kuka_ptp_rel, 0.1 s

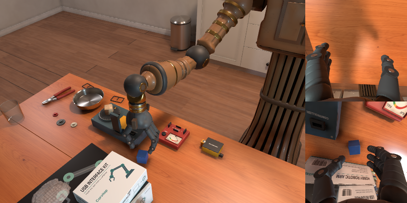R joints 43 16 60 -157 92 61, 711 -351 77, 21 16 -96, -39 92 7, 55, tips 0 -37 145, 23 36 147, 0 36 147, -23 35 147. L joints 48 0 55 0 -103 90, 699 237 83, 0 0 -100, 0 -100 0, 126, tips 0 76 145, 23 -74 147, 0 -74 147, -23 -74 147. Torso joints 722. Camera 1162 67 783, -61 -47 -64, -57 82 -6

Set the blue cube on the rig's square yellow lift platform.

R: PTP_REL {A1 -0.05, A2 -0.15, A3 -1.40, A4 -0.22, A5 -1.48, A6 0.01}
R: GRIP(49.4)
R: SET_thumb({thumb_x 0.0, thumb_y 1.0, thumb_z 0.0})
R: SET_index({index_x 0.0, index_y 1.0, index_z 0.0})
R: SET_middle({middle_x 0.0, middle_y 1.0, middle_z 0.0})
